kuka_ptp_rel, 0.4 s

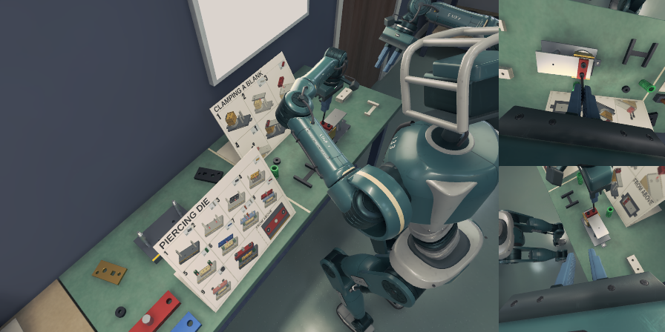R joints 121 69 -102 100 -47 86 124, 418 -258 1108, -1 57 -82, 100 1 0, 26. L joints 109 -1 -104 71 -72 85 79, 482 -57 998, 6 6 -100, -17 98 4, 5. Torso joints 358. Base. Camera -170 618 1814, 57 -28 -77, -56 -82 -12

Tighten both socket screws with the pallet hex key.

L: PTP_REL {A1 -0.85, A2 0.32, A3 1.30, A4 0.30, A5 -1.41, A6 0.46, A7 -15.17}
L: GRIP(0.0)
